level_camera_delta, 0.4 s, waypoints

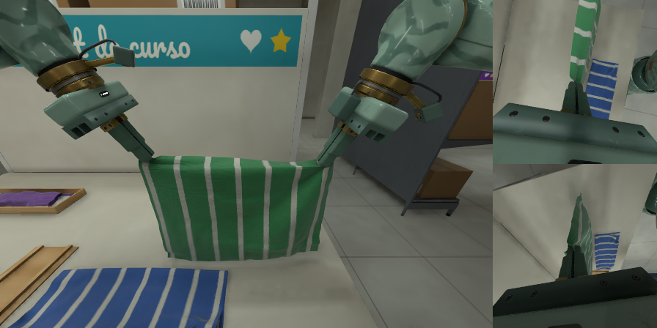R 155 132 297, -34 93 16, 0 17 -99, 2. L -195 120 295, 42 89 16, 0 18 -98, 2. Base. Head 0 26. Camera 1220, 0 44 90, 100 0 0

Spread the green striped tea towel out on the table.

R501538521500501500498 L500537521500500499498 B500499500 E500501
